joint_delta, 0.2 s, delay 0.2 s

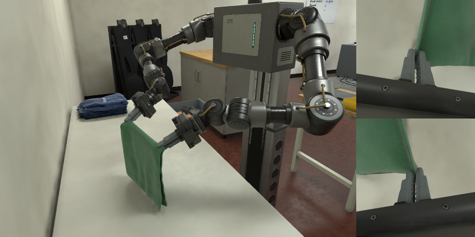R joints 68 29 -105 101 2 -63 12, 649 -108 1067, 86 15 -49, 50 -1 86, 4. L joints 37 36 -57 101 -9 -41 -20, 654 162 1064, 81 -34 -47, -50 2 -87, 5. Torso joints 934. Base. Camera 1022 795 1446, -53 -77 -36, -82 57 -2

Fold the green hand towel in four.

R515525434559586426496496 L520471492476460526501502 B500500500
